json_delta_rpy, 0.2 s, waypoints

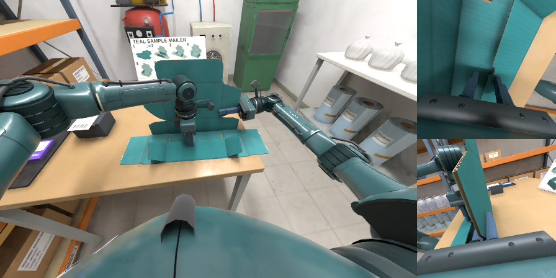R 560 -133 111, 2 100 -9, 100 -2 1, 3. L 490 0 39, -1 -1 -100, -100 1 1, 35. Base. Camera 106 -12 434, 69 -11 -72, -15 -99 0

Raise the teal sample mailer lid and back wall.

{"right": {"position": {"x": 0.2, "y": 0.9, "z": -3.1}, "rotation": {"roll": 0.4, "pitch": 0.3, "yaw": 0.6}, "grip": 0.00}, "left": {"position": {"x": 0.1, "y": -0.2, "z": -13.2}, "rotation": {"roll": 0.3, "pitch": -0.5, "yaw": 0.2}, "grip": 0.31}, "base": {"forward": 0.0, "left": 0.1, "turn_left": 0.0}}
